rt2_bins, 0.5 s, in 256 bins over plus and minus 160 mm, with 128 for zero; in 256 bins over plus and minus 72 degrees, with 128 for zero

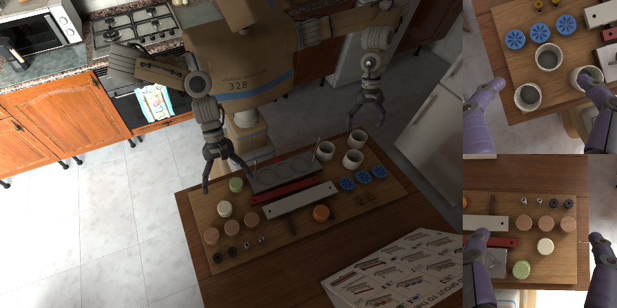R 488 -248 259, 54 0 -84, 0 -100 0, 126, tips 0 -74 146, 0 74 147. L 417 325 183, 43 -11 -89, -25 -97 0, 95, tips 0 57 146, 0 -54 147. Base. Camera 868 -324 963, -55 14 -82, 35 94 -7

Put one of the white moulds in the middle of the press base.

0 128 129 128 128 128 128 0 128 128 128 128 128 128 106 157 80 129 132 120 128 128 122 128 128 137 127 128 128 128
